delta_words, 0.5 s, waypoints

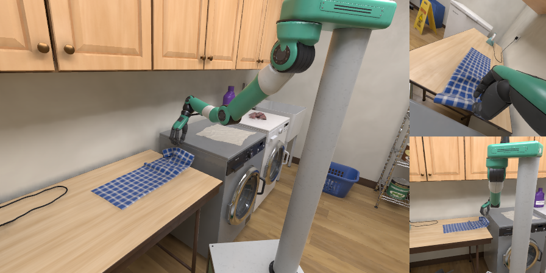R -120 525 1274, 0 100 0, -61 0 -79, 15, tips 21 40 153, 30 75 155, 6 77 154. Camera 1393, 3 35 94, 100 -8 0

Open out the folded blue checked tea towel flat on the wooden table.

R right 0 open 19t500490500i500510500m500508500
